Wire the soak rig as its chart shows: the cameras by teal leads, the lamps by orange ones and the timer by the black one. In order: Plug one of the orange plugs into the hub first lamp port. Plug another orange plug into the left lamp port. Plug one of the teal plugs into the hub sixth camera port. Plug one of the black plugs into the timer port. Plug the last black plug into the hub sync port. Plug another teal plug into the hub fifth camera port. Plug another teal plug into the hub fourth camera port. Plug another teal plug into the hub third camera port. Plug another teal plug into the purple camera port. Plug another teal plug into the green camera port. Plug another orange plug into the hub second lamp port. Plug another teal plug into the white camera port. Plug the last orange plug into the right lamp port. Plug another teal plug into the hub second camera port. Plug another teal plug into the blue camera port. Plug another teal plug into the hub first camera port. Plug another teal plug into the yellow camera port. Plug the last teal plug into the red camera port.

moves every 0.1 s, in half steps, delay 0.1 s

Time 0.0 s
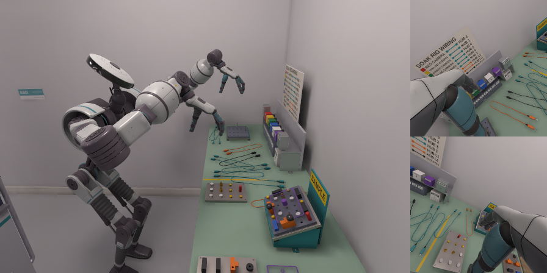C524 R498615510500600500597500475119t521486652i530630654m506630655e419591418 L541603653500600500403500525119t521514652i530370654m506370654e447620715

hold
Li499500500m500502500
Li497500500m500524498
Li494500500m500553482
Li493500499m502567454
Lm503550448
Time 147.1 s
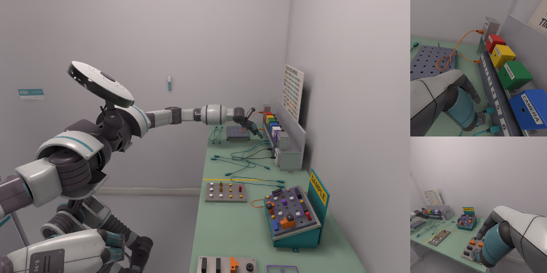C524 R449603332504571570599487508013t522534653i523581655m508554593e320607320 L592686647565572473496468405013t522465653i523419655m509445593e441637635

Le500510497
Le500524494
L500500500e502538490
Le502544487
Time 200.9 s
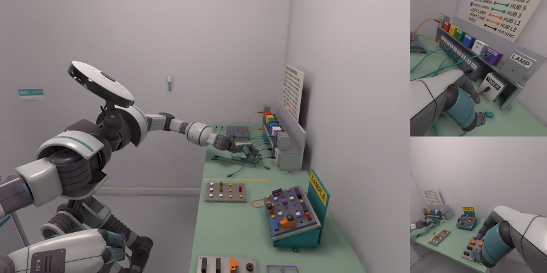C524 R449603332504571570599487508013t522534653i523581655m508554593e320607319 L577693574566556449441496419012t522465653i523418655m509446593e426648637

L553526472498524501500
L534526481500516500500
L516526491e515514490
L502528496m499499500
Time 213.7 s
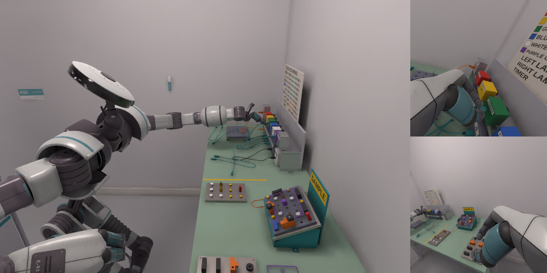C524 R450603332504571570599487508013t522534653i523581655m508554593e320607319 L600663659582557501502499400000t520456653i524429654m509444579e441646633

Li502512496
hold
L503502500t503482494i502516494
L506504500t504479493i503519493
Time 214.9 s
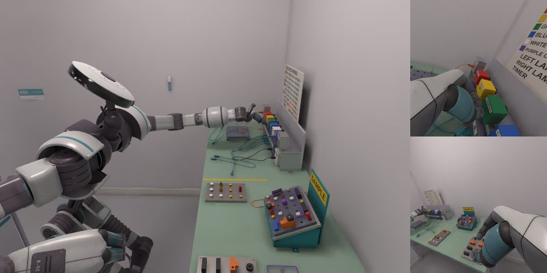C524 R450603332504571570599487508013t522534653i523581655m508554593e320607319 L602664658582557501502499400000t521452653i525431655m509446592e443647631

L503498503t500498500i500504500
Lt501491497i501509497m500500498
L500498500t502482493i503517493m500501496
Lt502484495i503514495
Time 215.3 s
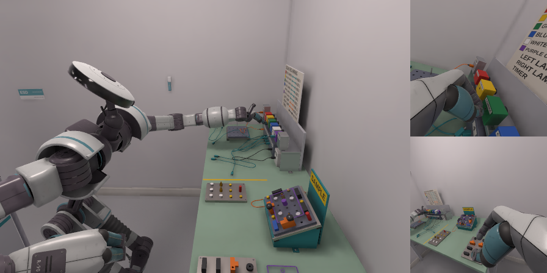C524 R450603332504571570599487508013t522534653i523581655m508554593e320607319 L602664659582557501502499400000t521449653i525434655m509446592e444648631

L497500500t501489496i502510496
L490500501t501499499i500501499m500500501
L480500502t500512500i498489500m500499503
L469500501t500518500i498484501m500499504
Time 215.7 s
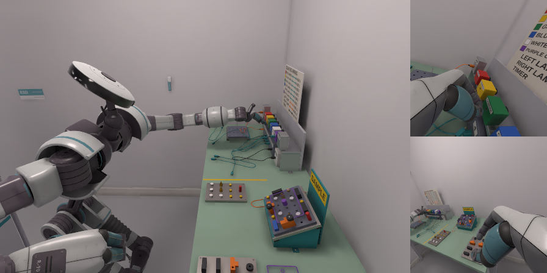C524 R450604332504571570599487508013t522534653i523581655m508554593e320607319 L601664659582557501502499400000t521449653i525433655m509446590e443647632

L458502497500496497500
L447508488499484493500i499492500
L443522478498474489500
L452540467500468484500e490528495
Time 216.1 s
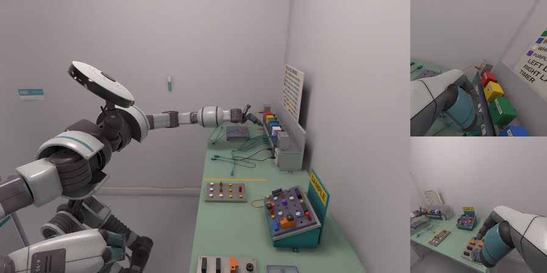C524 R449603332504571570599487508013t522534653i523581655m508554593e320607319 L592665657584554507509499400013t521466653i523418655m509445593e436644636

L463550461501464483500e505550482
L463554455503464482500e512582465
L463548455503466482500t500499500e510604454
L464546462502470485500e505608448
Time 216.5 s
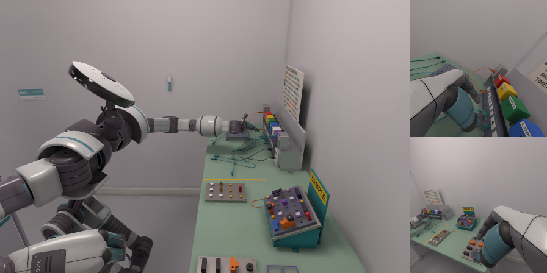C524 R450603332504571570599487508013t522534653i523581655m508554593e320607319 L583674650586543527532497405014t521466653i523418655m509445593e435653633

L471542473504476486500e503596449
L480534483502484490500e501572459
L489526491502490493500e500548470
L496514495e501526483
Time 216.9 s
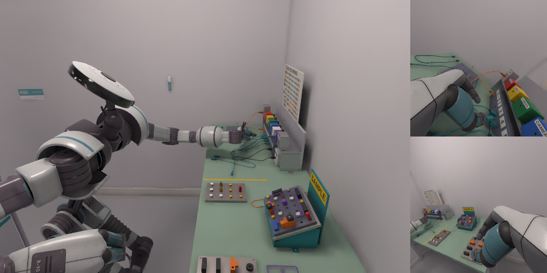C524 R450604332504571570599487508013t522534653i523581655m508554593e320607319 L578681646584536540544495410013t521465653i523418655m509445593e435671624

hold
hold
hold
L518502508497498508500t501499500i500501500e521516481
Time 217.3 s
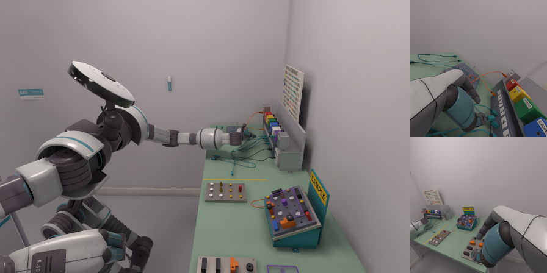C524 R450603332504571570599487508013t522534653i523581655m508554593e320607319 L577682645584535541545496411013t521465653i523418655m509445593e435674622

L536504516492496515500t501498500i500502500m500500499e544526462
L547506520490494519500t500500501i499500500m499500500e558518460
L547506520490494519500t500499500i500501500
L544506523492494518500t500494499i501506499m500500498
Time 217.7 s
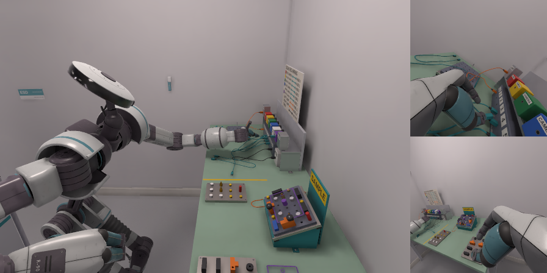C524 R450604332504571570599487508013t522534653i523581655m508554593e320607319 L584683649579545541548496412012t522465653i523419655m508445593e442677617

L544506523490496516500t500499500i500499500m501500500
L545508521489496518500t500501500i500498500
L543510518490496516500m500500501
L528516510494496511500
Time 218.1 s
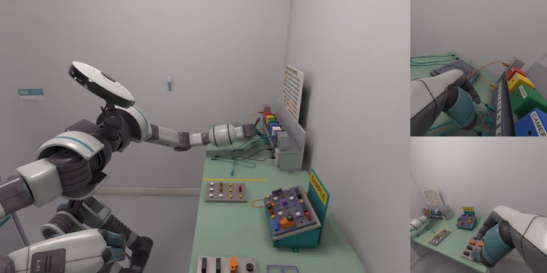C524 R450603332504571570599487508013t522534653i523581655m508554593e320607319 L593685653571557540552496414010t521463653i523419655m509445593e455675611

L510524505
L498524501
L498520501
hold
